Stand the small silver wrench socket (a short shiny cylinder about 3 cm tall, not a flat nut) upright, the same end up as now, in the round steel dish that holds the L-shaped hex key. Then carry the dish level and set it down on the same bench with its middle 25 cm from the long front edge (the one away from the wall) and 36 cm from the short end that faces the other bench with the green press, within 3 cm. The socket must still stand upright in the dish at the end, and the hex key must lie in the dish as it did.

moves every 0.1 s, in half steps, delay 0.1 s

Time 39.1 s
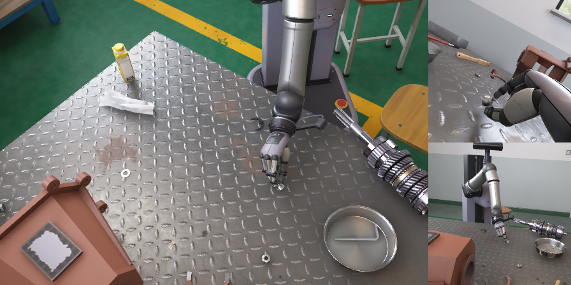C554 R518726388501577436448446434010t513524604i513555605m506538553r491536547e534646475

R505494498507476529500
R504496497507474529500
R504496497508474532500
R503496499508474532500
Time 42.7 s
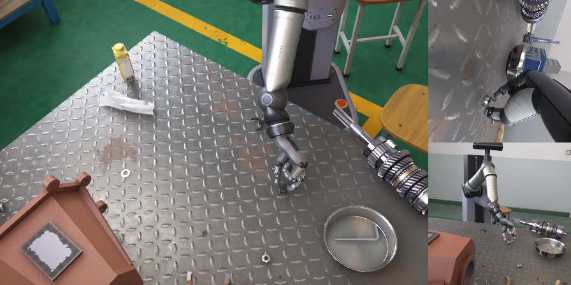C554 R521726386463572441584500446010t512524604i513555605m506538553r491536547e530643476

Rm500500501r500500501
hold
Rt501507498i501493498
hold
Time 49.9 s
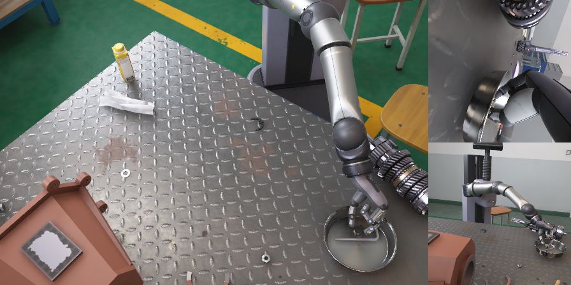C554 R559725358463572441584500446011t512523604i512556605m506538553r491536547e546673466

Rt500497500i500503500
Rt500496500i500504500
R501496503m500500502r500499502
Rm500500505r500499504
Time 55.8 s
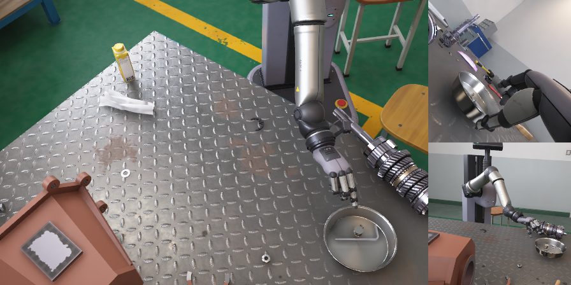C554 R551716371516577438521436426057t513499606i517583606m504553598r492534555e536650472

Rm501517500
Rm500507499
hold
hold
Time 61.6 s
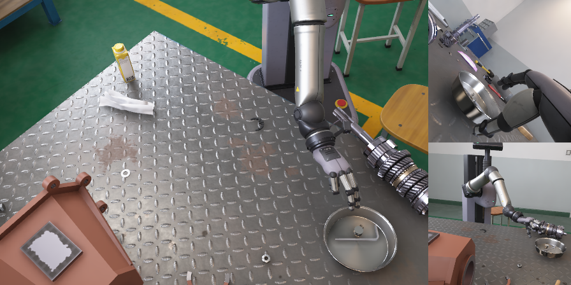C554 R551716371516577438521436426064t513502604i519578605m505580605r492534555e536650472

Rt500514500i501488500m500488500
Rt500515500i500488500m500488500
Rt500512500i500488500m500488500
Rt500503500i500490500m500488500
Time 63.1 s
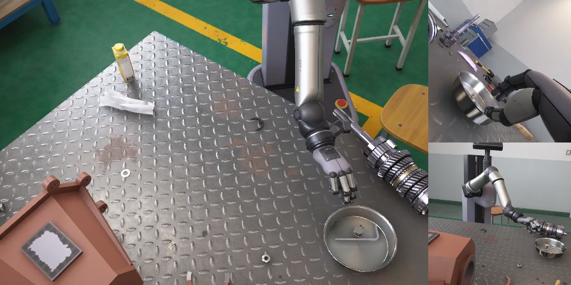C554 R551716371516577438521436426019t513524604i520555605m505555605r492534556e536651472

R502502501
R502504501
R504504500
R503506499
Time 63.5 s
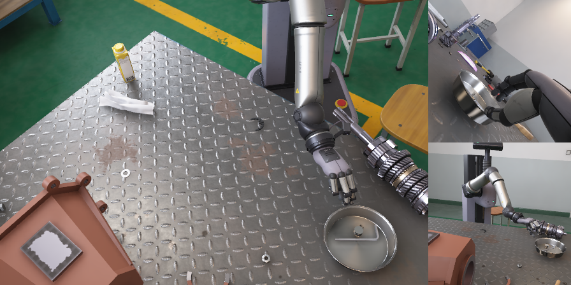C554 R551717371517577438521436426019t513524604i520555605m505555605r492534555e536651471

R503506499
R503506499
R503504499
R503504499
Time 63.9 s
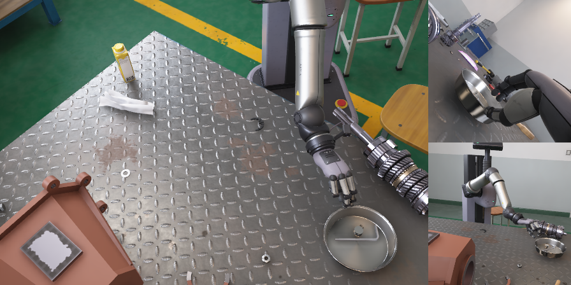C554 R552718370517577438521436426019t513524604i520555605m505555605r492534555e536653471

R502504501
R502504501
R502504501
R503504499
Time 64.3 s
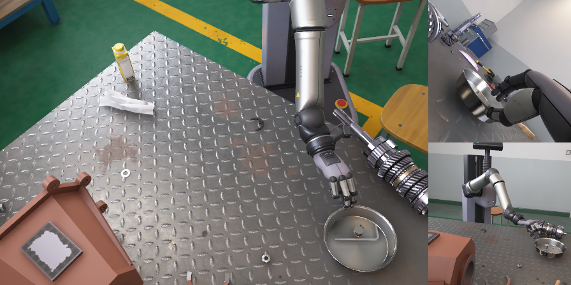C554 R552719370517577438521436426019t513524604i520555605m505555605r492534555e536653470

R501504498
R500504500
R500504500
R502504501
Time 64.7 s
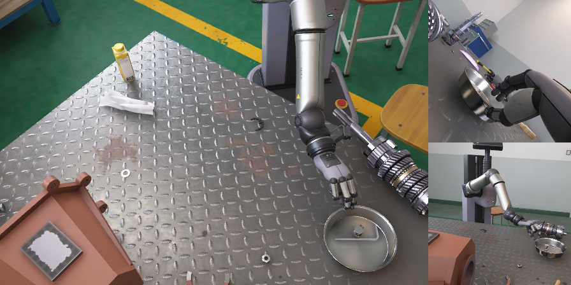C554 R552720370517577438521436426019t513524604i520555605m505555605r492534555e536654470

hold
R502502501
hold
hold
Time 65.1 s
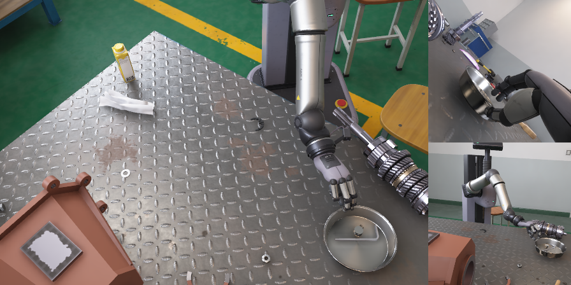C554 R552721370517577438521436426019t513524604i520555605m505555605r492534555e536655469

hold
R502500501
R501502498
R502506497
R502508497498500499500
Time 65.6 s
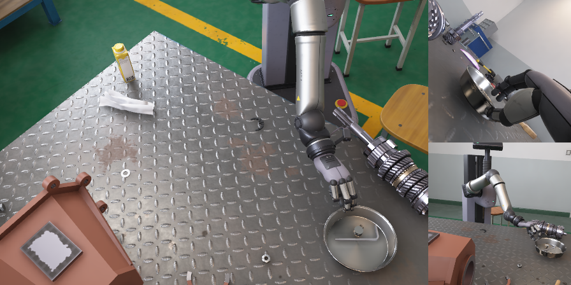C554 R552722369517577438521436426019t513524604i520555605m505555605r492534555e536655469

R502512497
R502514497
R502514497
R500516496
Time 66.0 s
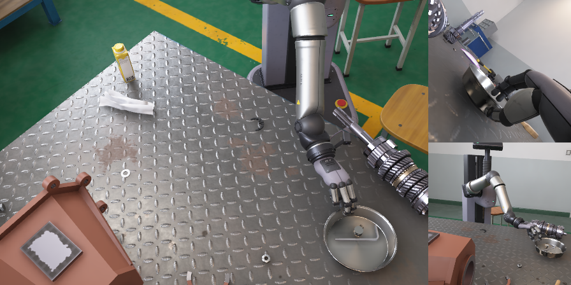C554 R552724368517576438520435427019t513524604i520555605m505555605r492534555e537658468

R500514496
R500512496
R501510498
R501506498
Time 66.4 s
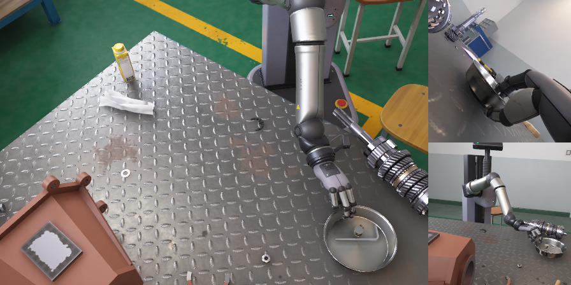C554 R552727367517576438520435427019t513524604i520555605m505555605r492534555e536660467

R501502498
hold
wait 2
Rt500504500i500496500m500496500
hold
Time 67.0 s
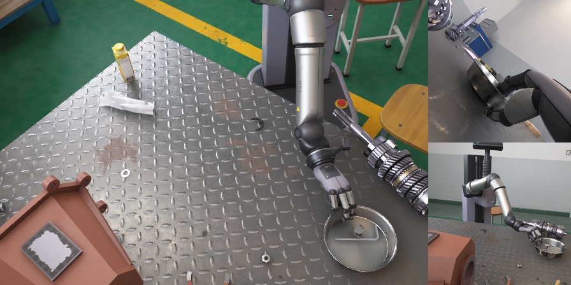C554 R552727367517576437520435427019t513524604i520555605m505555605r492534555e536661466

Ri500496500m500495500
Rt500503500i500496500m500495500
Rt500503500i500496500m500495500
Rt500503500i500496500m500495500
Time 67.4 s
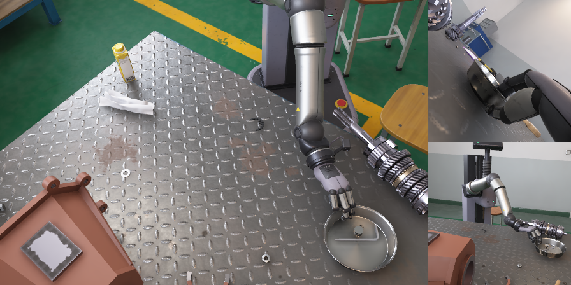C554 R552727367517576437520435427009t513528604i520550605m505548605r492534555e536661466

Rt500503500i500496500m500495500
Rt500503500i500496500m501500500
Rt500504500i500495500m500501499
Rt500505499i500498499m500495498
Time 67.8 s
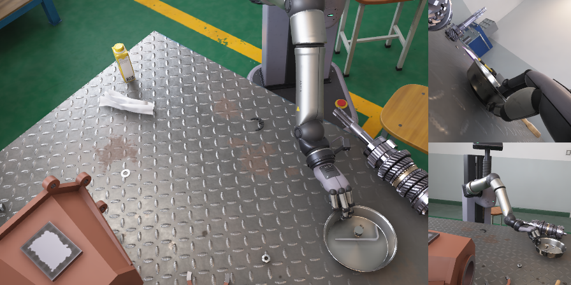C554 R552727367517576437521435427002t513531604i520545605m506546606r492534555e536660466

Rt502516493i498493496m499488495r500500498
Rt504527486i496487493m498484492
Rt504529484i497486493m498484490r500500497
Ri498486493m497483490
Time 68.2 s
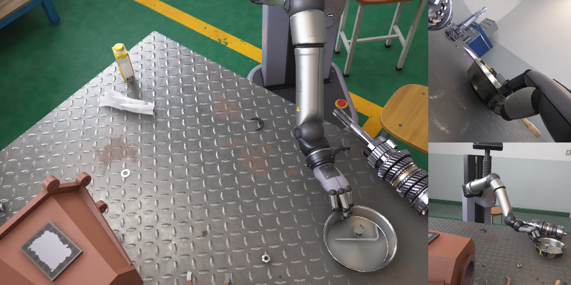C554 R552727367517576438521435427000t512534603i515543604m506544605r492534553e536661466

Ri501485493r500500498
Ri500486493r500500498
Ri496487493r500500498
hold
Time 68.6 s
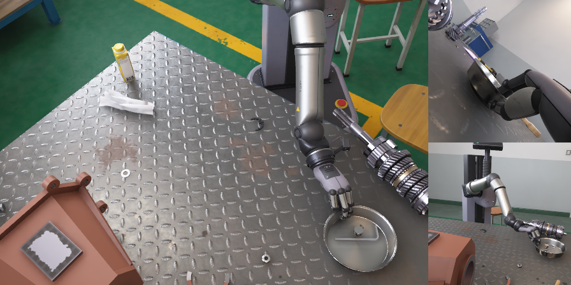C554 R552727367517576438521435427000t513534603i520543604m506544606r492534550e536661466

Rt504528484m498483489r500500498
Ri494488494
hold
Rr500501499
hold
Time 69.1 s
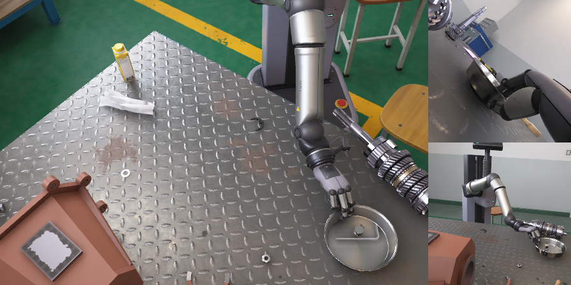C554 R552727367517576438520435427000t514534604i522543604m505544606r492534548e536660466

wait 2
R499496502r500501499
hold
R499494502
R500492500
R502490501
R502490501
R503490502i494487493r500501500
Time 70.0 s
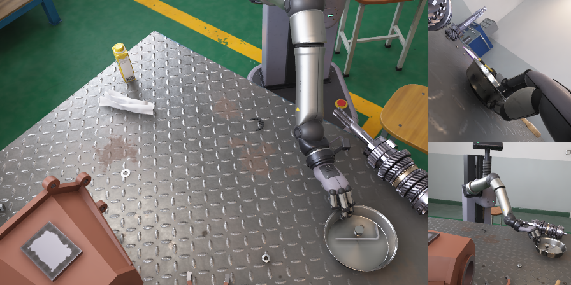C554 R552727367517576438521435427000t514534604i522543604m505544606r492536547e536660467

hold
hold
hold
hold
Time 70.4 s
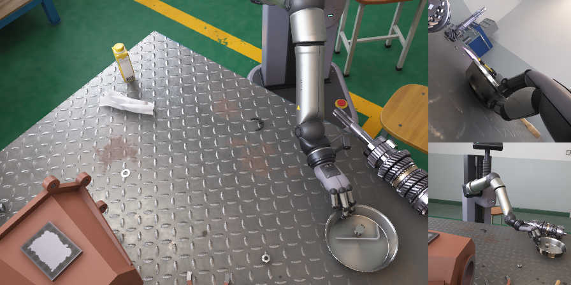C554 R553726367517576438520435426000t514533604i522543604m505544605r492537547e536660467

R501496503498498499500
R501496503497498498500
R501496503495500497500
R501496503492500498500
R501494503490500497500
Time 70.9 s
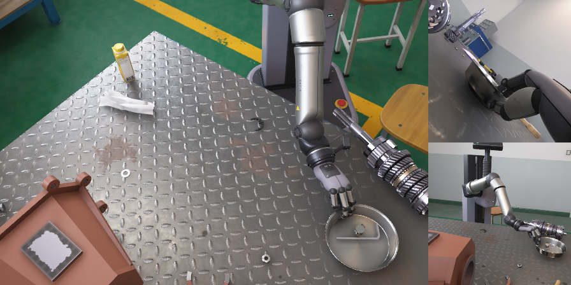C554 R553726367518575436520434428000t514533604i522543604m505544605r492537547e536660467

R499494502488500498500
R499494502489500496500
R499496502488500498500
R500496504489500496500
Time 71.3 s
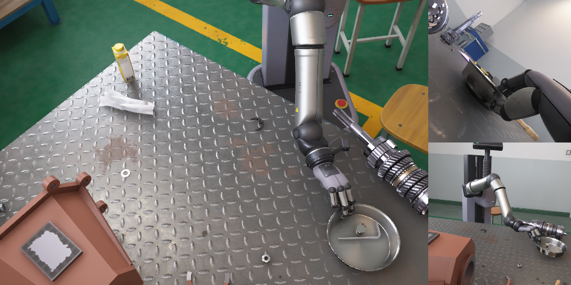C554 R552726367519571433519430431000t513533604i522542604m505544606r492537547e536661466

R500496504489500496500
R500496504490500497500
hold
R501496503
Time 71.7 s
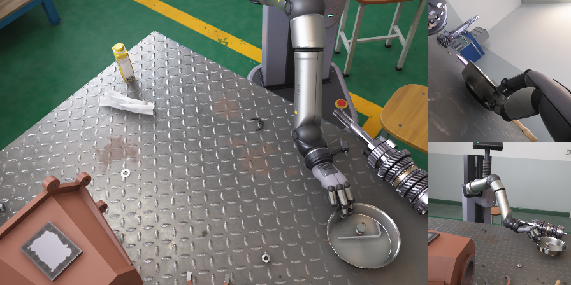C554 R552726367520567429518426435000t513533604i522542604m505544606r492537547e537662466

hold
Rt504529484i494486493
hold
hold
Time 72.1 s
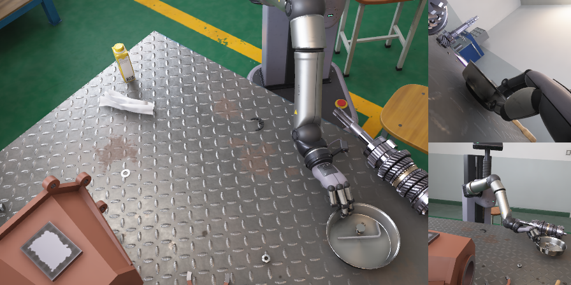C554 R552726367520567429518426435000t513533603i520543604m505544606r492537547e537662466

R501494503
R499492502
hold
R498490503
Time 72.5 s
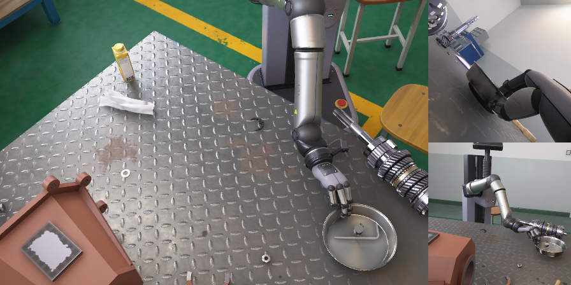C554 R552725367520567429518426435000t513534603i518544605m505544606r492537547e537662466

R500490504i498486493
R500488504
R500488504
R500488504
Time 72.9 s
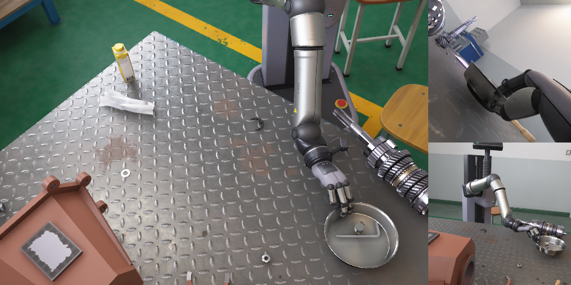C554 R552724367520567429518426435000t513533603i521543604m505544606r492537547e536661466

R500490504
R500490504497500498500
hold
hold
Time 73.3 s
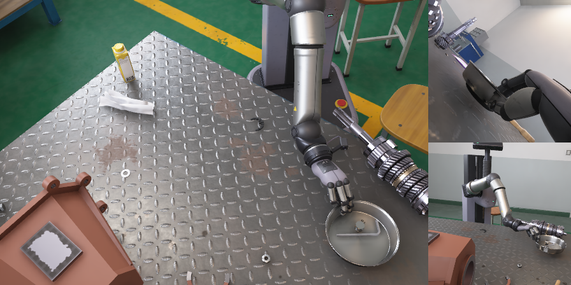C554 R552723368521567428518425436000t513533603i522543604m505544606r492537547e536660467

hold
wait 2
R498496503
R496496507
R491494509
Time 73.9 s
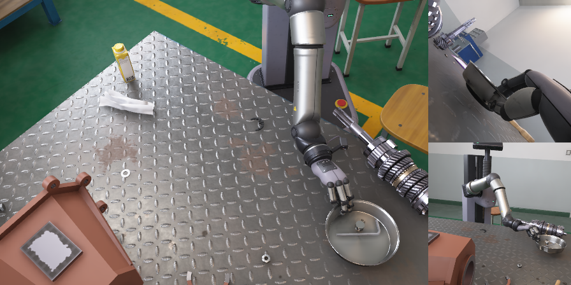C554 R552723368521567428518425436000t513533603i522543604m505544606r492537547e536660467

R488490514497502501500
R481488517
R478490522498504499500i494486493m498482488
R475490525
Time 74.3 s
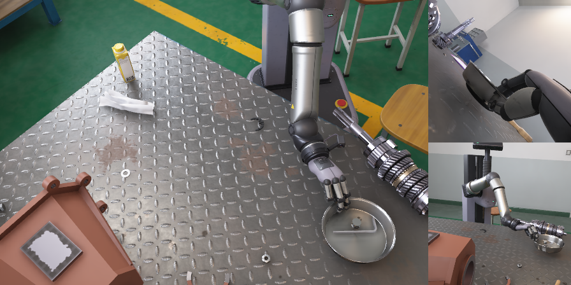C554 R549722370520566428517425436000t513533603i522543604m505544606r492537547e536658468

R471490527498504499500
R467492530498504499500
R465492533
R463494537497504498500
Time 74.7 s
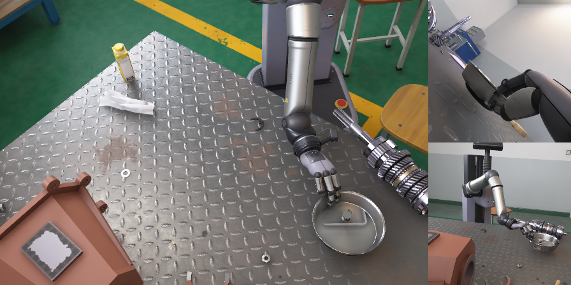C554 R545721374519566427516425436000t513533604i521543604m506544606r492537547e535655469

R462492539497504498500
R462494540
R460494539498504499500e496482511
R459494541498504499500e494484510
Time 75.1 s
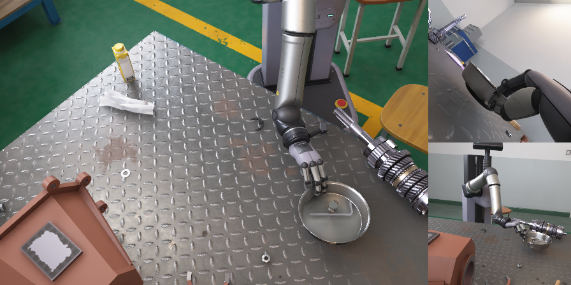C554 R538721380518565427514424436000t513533604i521542604m506544606r492537547e533651470

R462494540498506499500e492484510
R462494539e487484507
R463496537498504499500
R465496533497504501500
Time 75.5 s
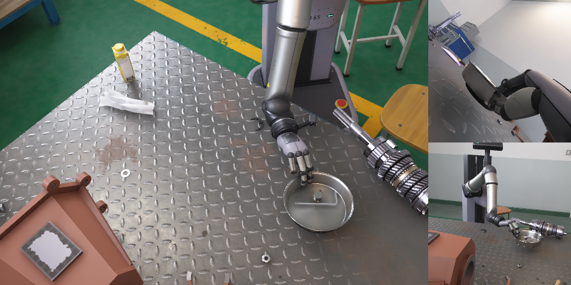C554 R531721386516565426512424436000t513533604i521542604m506544606r492537547e531649472

R467496530
R470496529498504499500
R474496527
R477496524498502499500
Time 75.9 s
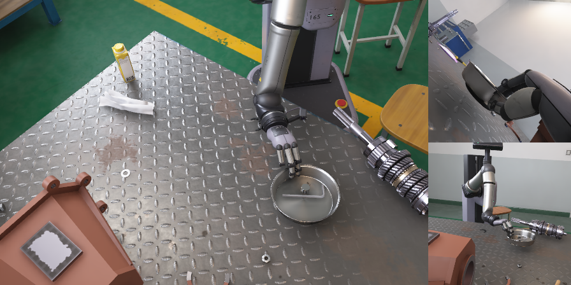C554 R525721392514565425510424436000t513533604i521542604m506544606r492537547e529646473

R482496520
R487496516498502499500t505529484i494485492
R491496511
hold
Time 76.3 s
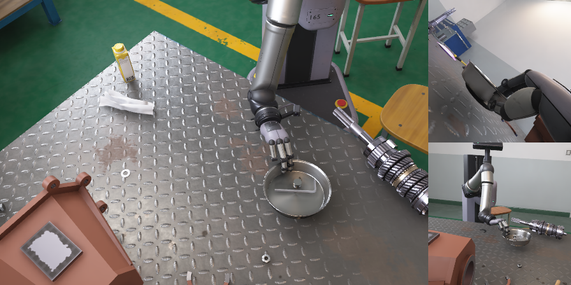C554 R522721395514565425509424436000t513533604i521543604m506544606r492537547e527645473

Ri496486493
R501496503497500501500
hold
hold
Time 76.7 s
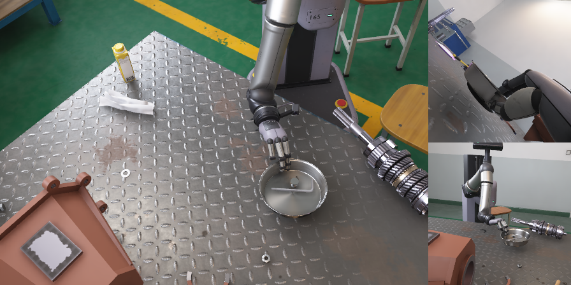C554 R521721395514565425509424436000t513533603i518543605m506544606r492537547e527646473

hold
R500496504
R497496505
R492496510
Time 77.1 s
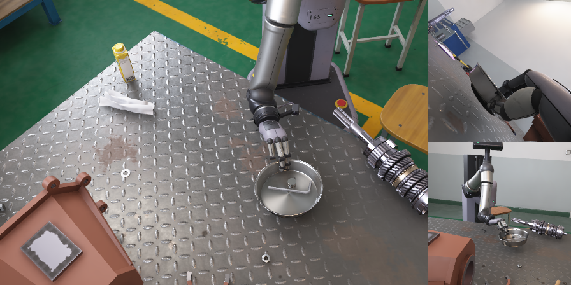C554 R521721396513565425509424436000t514533604i518544605m505543605r492537547e527645473

R490494513
R487494516497502501500
R483496518
R478496522499502502500t502529484i498486493
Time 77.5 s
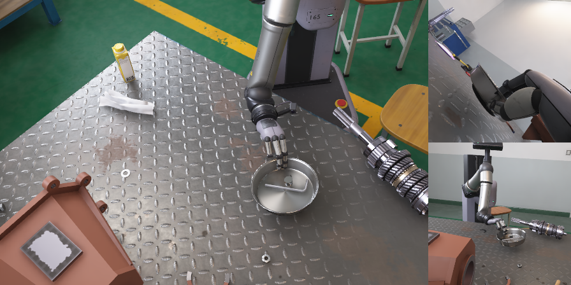C554 R520720397513565425509424436000t514533604i518544605m505542605r492537547e527645474

R474496527
R472494530499502502500
R471496532499504502500
R467496534
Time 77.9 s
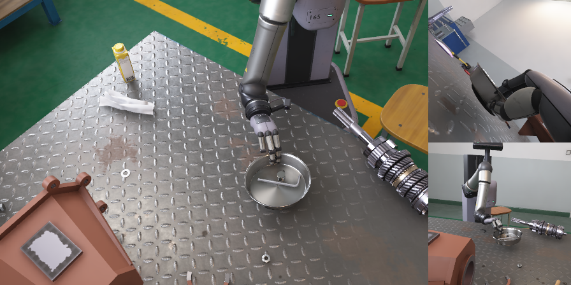C554 R515720401512565425509424436000t514533604i520544605m505542605r492537547e525644474

R466498536
R463498537500502500500
R463498537499502502500
R462498539499504502500
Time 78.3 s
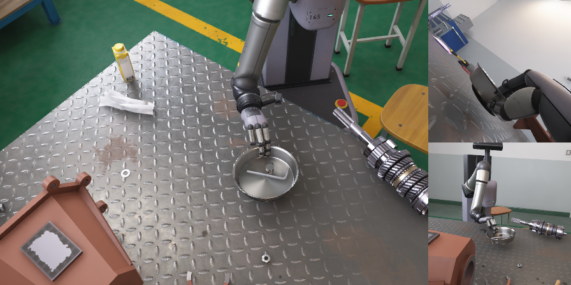C554 R509721407510566425508425435000t514533604i520544605m505542605r492537547e521643475

R464496540499504502500
R462496539
R463494537499502502500
R463496537499502502500
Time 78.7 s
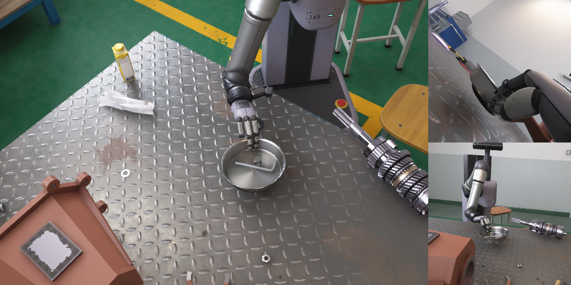C554 R502721414508566425507425434000t514533604i520544605m505542605r492537547e518642476

R464496535499504502500t501529484m498485490
R467496534
R468496533499504502500
R471496532
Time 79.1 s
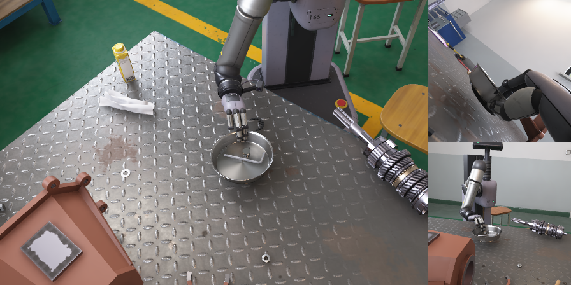C554 R496721419506566425507425434000t514533604i520544605m506543605r492537547e515641476

R473496528499502502500
R475496525
R477496524500502500500
R482496520
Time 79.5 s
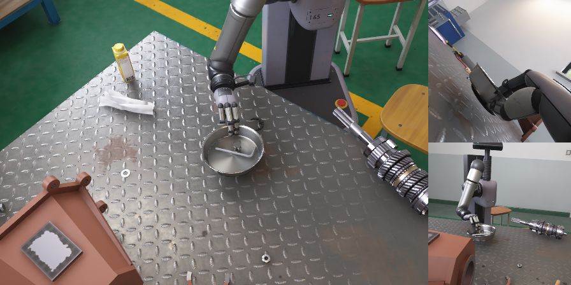C554 R491720424505567426507425434000t514533604i520544605m506543605r492537547e512641476

R484496516499502502500
R489496512
R492498510t500528484
hold
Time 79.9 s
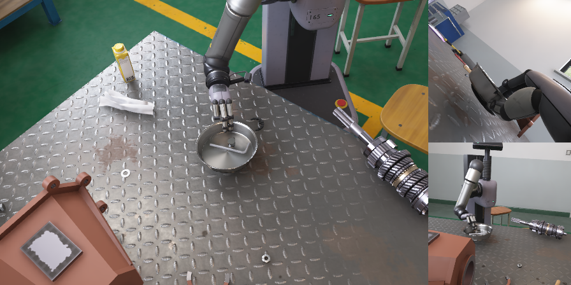C554 R488720426504567426506426433000t514533604i520544605m506543605r492537547e511641476

hold
hold
R500496504
R496496507
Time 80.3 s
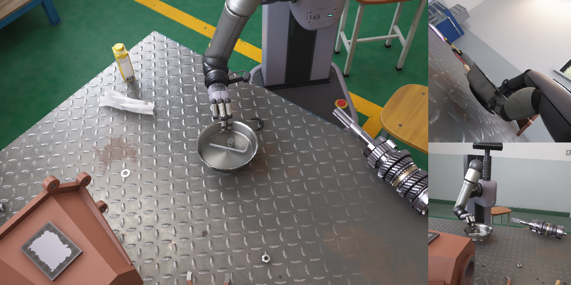C554 R488721427504567426506426433000t513533603i520543605m506543606r492537547e511642476

R491496511
R488496514t502528485i497487494m498482488
R484498516500498500500
R480498519
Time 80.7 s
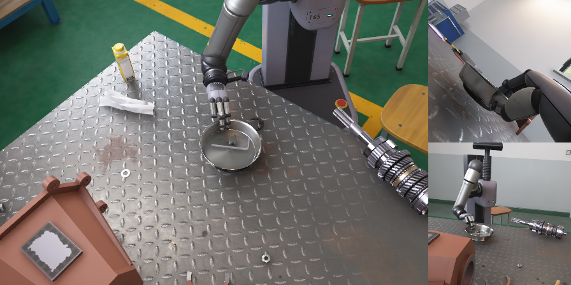C554 R486721428504567426506426433000t510534603i516543604m505545606r492537547e510642476

R477498521t506527486i501488495m498481487
R473496524
R470496529499498502500
R466498532
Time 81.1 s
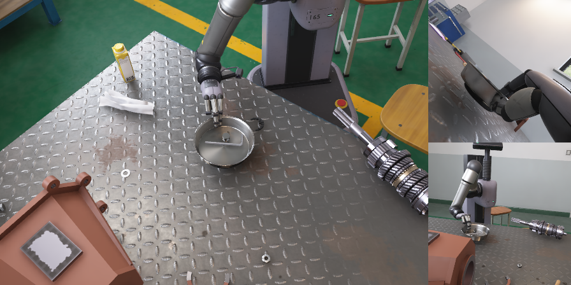C554 R482721432504568427507426433000t509534603i514543604m505544606r492537547e507643476

R464500535
R464500535500498500500
R463500537
R463500537500498500500e461508508
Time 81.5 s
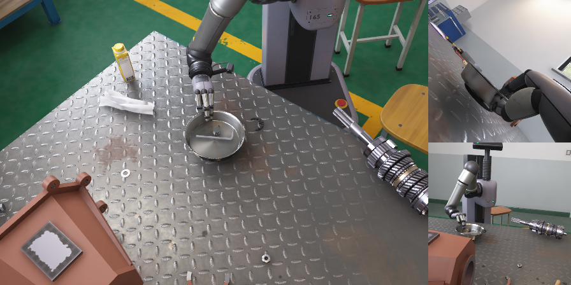C554 R476721438505568427509427432000t509533603i515543604m505544606r492537547e502645476

R463502537e448502519
R463502534500498500500e441496529
R463502534t507528485i502488494m498481486e439494535
R464502532499498502500e440494538
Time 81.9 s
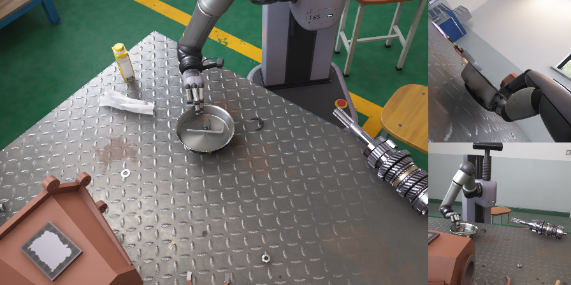C554 R469722443506569428509427432000t509533603i515543604m505544606r492537547e493644480

R466502532499498502500e446496539
R470502529e456500530
R475504525500498500500e467506518
R478506522e473510508
